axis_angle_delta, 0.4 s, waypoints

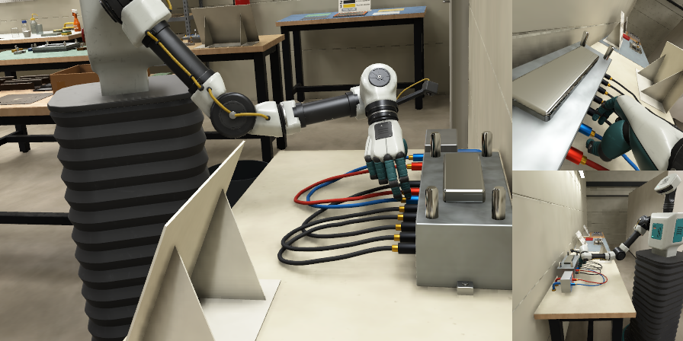R 499 -468 73, 18 -8 -98, -41 -91 0, 35, tips 15 22 125, 24 72 125, 6 73 126, -10 40 66, -22 40 59. Base. Camera 57 -1669 521, 12 95 -29, 98 -15 -9

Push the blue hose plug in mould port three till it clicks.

position: -5.6 0.6 6.0; rotation: 0.01 -0.03 1.00 3.7; gripper: 3.4; thumb: 0.0 0.0 0.0; index: 0.0 0.0 0.0; middle: 0.0 -0.1 0.0; ring: 0.0 0.0 0.0; little: 0.0 0.0 0.0
base: 0.0 0.0 0.0
